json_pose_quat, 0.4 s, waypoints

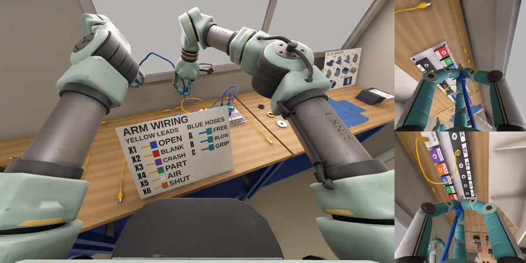R 637 58 276, 15 18 -97, -91 42 -7, 7, tips 0 -12 144, 9 5 144, -10 5 144. L 722 290 276, 35 -12 -93, 83 50 25, 7, tips 0 14 143, 9 -4 142, -10 -5 143. Base. Head 0 46. Camera 110 2 576, 69 0 -72, 0 -100 0
{"right": {"position": [0.637, 0.058, 0.276], "rotation": [0.115, -0.538, 0.835, 0.035], "gripper": 0.007, "thumb": [0.000, -0.012, 0.144], "index": [0.009, 0.005, 0.144], "middle": [-0.010, 0.005, 0.144]}, "left": {"position": [0.722, 0.290, 0.276], "rotation": [0.187, 0.500, 0.845, 0.039], "gripper": 0.007, "thumb": [0.000, 0.014, 0.143], "index": [0.009, -0.004, 0.142], "middle": [-0.010, -0.005, 0.143]}, "base": [0.000, 0.000, 0.000], "head": [0.002, 0.800]}

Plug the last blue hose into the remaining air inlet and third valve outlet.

{"right": {"position": [0.637, 0.057, 0.277], "rotation": [0.116, -0.535, 0.836, 0.037], "gripper": 0.025, "thumb": [-0.001, 0.015, 0.124], "index": [-0.018, -0.015, 0.118], "middle": [0.018, -0.016, 0.118]}, "left": {"position": [0.721, 0.289, 0.276], "rotation": [0.185, 0.505, 0.842, 0.039], "gripper": 0.018, "thumb": [0.000, -0.013, 0.124], "index": [-0.013, 0.015, 0.120], "middle": [0.011, 0.015, 0.123]}, "base": [0.056, -0.110, -0.029]}
